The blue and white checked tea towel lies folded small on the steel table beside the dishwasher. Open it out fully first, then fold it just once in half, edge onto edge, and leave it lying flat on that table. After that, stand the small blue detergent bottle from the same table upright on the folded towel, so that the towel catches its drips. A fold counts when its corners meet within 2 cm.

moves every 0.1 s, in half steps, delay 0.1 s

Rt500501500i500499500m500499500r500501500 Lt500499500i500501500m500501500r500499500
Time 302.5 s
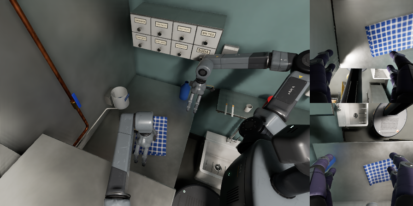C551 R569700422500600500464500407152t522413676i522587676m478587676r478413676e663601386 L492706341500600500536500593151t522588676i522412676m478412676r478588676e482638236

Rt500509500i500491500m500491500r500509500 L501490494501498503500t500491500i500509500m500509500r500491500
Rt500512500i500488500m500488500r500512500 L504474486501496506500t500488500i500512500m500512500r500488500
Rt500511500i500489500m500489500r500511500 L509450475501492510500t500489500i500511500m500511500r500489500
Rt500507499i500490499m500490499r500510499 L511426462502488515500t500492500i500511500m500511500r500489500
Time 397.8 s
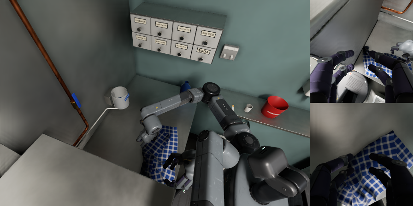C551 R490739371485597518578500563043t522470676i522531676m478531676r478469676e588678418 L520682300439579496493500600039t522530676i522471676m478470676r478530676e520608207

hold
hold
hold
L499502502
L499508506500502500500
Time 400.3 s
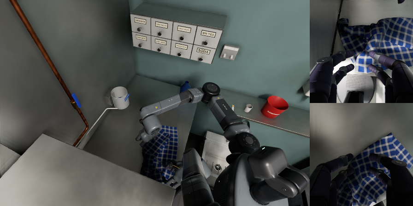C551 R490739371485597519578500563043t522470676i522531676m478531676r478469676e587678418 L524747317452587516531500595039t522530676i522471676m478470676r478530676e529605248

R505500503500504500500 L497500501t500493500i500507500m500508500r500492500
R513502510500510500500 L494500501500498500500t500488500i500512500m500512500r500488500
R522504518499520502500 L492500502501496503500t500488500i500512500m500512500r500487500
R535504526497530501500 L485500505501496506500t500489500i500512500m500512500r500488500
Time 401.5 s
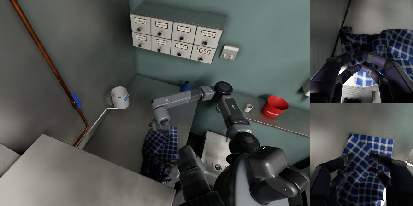C551 R514743391500598521600501495043t522470676i522531676m478531676r478469676e610679421 L514747320445582512522500598000t522509674i522493674m478492674r478508674e530606254

R545512530504542498500 L480504506502494504500t500502502i500496502m500497502r500504502e483514508
R543516526506542494500 L481506505500494504500e479516511
R544516525506542494500 L482508506500494504500e485516512
R545516526506542494500 L483508508502494504500e493512515
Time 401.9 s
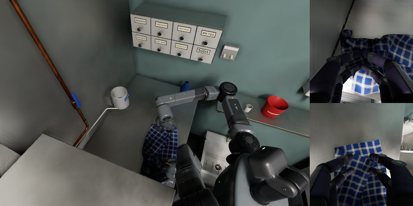C551 R523745397509597523594499467043t522470676i522531676m478531676r478469676e615680421 L510748321442581510518500598002t522511676i522490675m478489676r478511675e527609256

R545516523508540495500 L483508508502496504500e501508517
R545516523508540495500 L482508506500496504500
R544516525507542497500 L482508506500494504500
R541516525507542497500 L482506506501494503500
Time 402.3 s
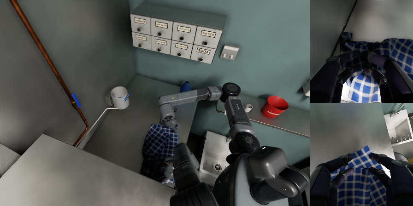C551 R535749403520595523576499435043t522470676i522531676m478531676r478469676e622681420 L505751323439579508513500599003t522511676i522489676m478489676r478511676e527612260

R537516520505534496500 L484506507501496503500
R527510514505524496500 L490504505501498503500e490510505
R516504508502514497500 L494502501501498503500e486510501
R506502501501506498500
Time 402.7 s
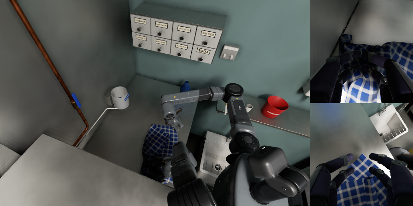C551 R541752406526594521563500422043t522470676i522531676m478531676r478469676e625681420 L503751324438578507511500599003t522511676i522489676m478489676r478511676e525613262

hold
R500500500
hold
R500506500 L498506499
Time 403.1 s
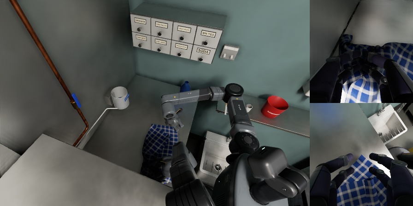C551 R541752407527594521561500421043t522470676i522531676m478531676r478469676e626681420 L502751324437577507511500599003t522511676i522489676m478489676r478511676e525614262

R499522497 L496518500
R499536497 L494530499e487518518
R500544500 L494540499e471532517
R498542499 L496538500e464536513
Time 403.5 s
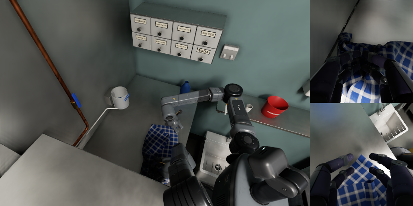C551 R541758406527594521561500421043t522470676i522531676m478531676r478469676e625682420 L501756324437577507511500599003t522511676i522489676m478489676r478511676e523616264

R498528499 L498526499e468528506
R500512500 L498512499e480516502
L501504498
hold
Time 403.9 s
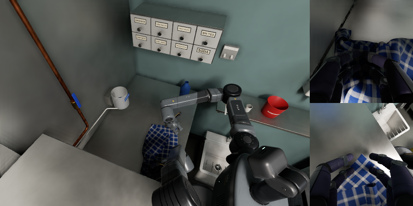C551 R541763406527594521561500421043t522470676i522531676m478530676r478469676e624682420 L501761324437577507511500599003t522511676i522489676m478489676r478512676e517622266

R500504500 Lm500499500
hold
Rt500505500i500496501m500496501r500504501 L500502500
hold
Rt500505500i500495500
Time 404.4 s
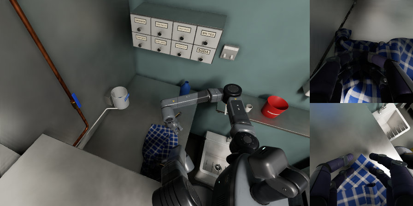C551 R541763406527594521561500421041t522471676i522530676m478530676r478469676e624682420 L501761324437577507511500599003t522511676i522489676m478489676r478511676e517622266

Rt500505500i500494500m500494500r500506500 Lm500499501
Rt500505500i500494500m500494500r500506500
Rt500505500i500494500m500494500r500506500 Lr500501501
Rt500505500i500494500m500494500r500506500
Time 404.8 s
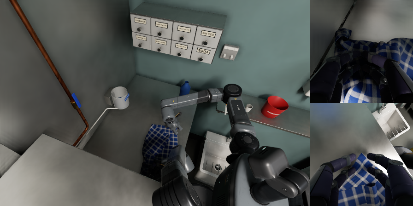C551 R541763406527594521561500421027t522478676i522524676m478526676r478474676e624682420 L501761324437577507511500599003t522511676i522489676m478489676r478511676e517622266

Rt500505500i500494500m500494500r500506500
Rt500505500i500494500m500494500r500506500
Rt500505500i500494500m500494500r500505500
Rt500505500i500494500m500494500r500505500
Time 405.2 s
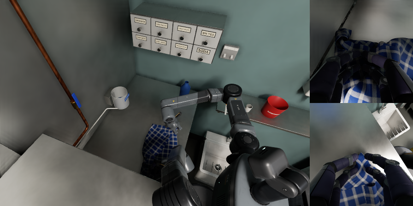C551 R541763406527594521561500421012t522485676i522516676m478520676r478482676e624682420 L501761324437577507511500599003t522511676i522489676m478489676r478511676e517622266

Rt500505500i500494500m500495500r500505500
Rt500505500i500494499m500495500r500505500
Rt500505500i500494499m500495500r500505500
Rt500505500i500494500m500495500r500505500
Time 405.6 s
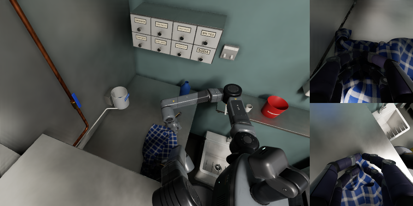C551 R541763406527594521561500421000t522491676i522510676m478515676r478486676e624683420 L501761324437577507511500599003t522511676i522489676m478489676r478511676e517622266

Rt500506500m500495500r500505500 Lm500498500
Rt500506499i500493499m500495500r500505500
Rm500495500r500505500
Rm500495500r500505500
